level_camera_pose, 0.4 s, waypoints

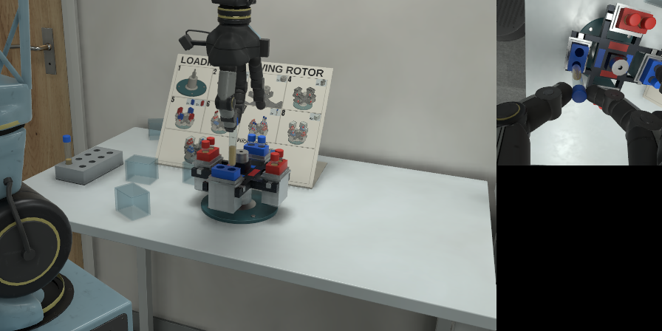R -19 287 1013, 1 100 5, 24 -6 97, 13, tips 0 -20 175, 30 95 176, 0 17 177, -30 105 172. Base. Camera 514, 1 36 93, 100 -3 0
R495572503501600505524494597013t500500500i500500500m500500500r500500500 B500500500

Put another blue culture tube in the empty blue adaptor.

R495574504502600506523494597000t500505499m500492497r500503497
